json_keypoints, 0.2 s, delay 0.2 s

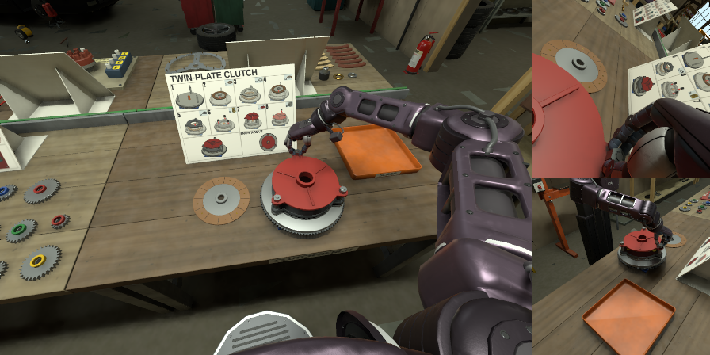R 563 -221 974, 0 -1 -100, 45 89 -1, 10, tips 14 27 104, 20 49 105, 5 52 105, -9 36 47, -18 35 43. Base. Head -13 52. Camera 122 -20 1450, 60 -14 -79, -23 -97 0
{"arm": {"points": [563.3, -220.0, 1093.8, 556.3, -234.4, 973.9, 569.9, -207.1, 973.7], "thumb": [14.1, 27.4, 104.4], "index": [19.8, 49.3, 104.9], "middle": [5.5, 51.7, 104.9], "ring": [-8.7, 36.0, 46.9], "little": [-18.4, 35.4, 42.5]}, "base": [0.0, 0.0, 0.000], "head": [-0.231, 0.907]}

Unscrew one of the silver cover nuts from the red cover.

{"arm": {"points": [566.0, -220.0, 1092.4, 566.7, -229.7, 972.4, 563.8, -209.9, 972.4], "thumb": [10.1, 31.4, 103.3], "index": [19.8, 48.2, 104.9], "middle": [5.5, 50.9, 103.9], "ring": [-8.7, 35.0, 48.2], "little": [-17.4, 34.4, 43.7]}, "base": [0.2, -0.2, 0.000]}
